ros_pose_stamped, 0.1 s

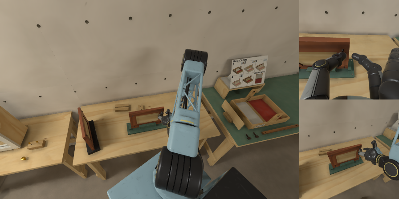R 500 -361 217, 79 -40 -47, -45 -89 0, 15, tips 0 -20 176, 30 122 159, 0 18 178, -30 123 158. Camera 4 157 1178, 54 -39 -74, -59 -81 0
pose: {position: {x: 0.4999, y: -0.3606, z: 0.2166}, orientation: {x: 0.833, y: -0.198, z: 0.503, w: 0.120}}
gripper: {position: 0.0147}
thumb: {thumb_x: 0.0000, thumb_y: -0.0201, thumb_z: 0.1758}
index: {index_x: 0.0303, index_y: 0.1222, index_z: 0.1593}
middle: {middle_x: 0.0000, middle_y: 0.0179, middle_z: 0.1778}
ring: {ring_x: -0.0303, ring_y: 0.1233, ring_z: 0.1583}

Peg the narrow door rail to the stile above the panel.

pose: {position: {x: 0.4919, y: -0.3567, z: 0.2176}, orientation: {x: 0.833, y: -0.198, z: 0.503, w: 0.120}}
gripper: {position: 0.0144}
thumb: {thumb_x: 0.0000, thumb_y: -0.0208, thumb_z: 0.1757}
index: {index_x: 0.0303, index_y: 0.1257, index_z: 0.1563}
middle: {middle_x: 0.0000, middle_y: 0.0180, middle_z: 0.1777}
ring: {ring_x: -0.0303, ring_y: 0.1249, ring_z: 0.1567}
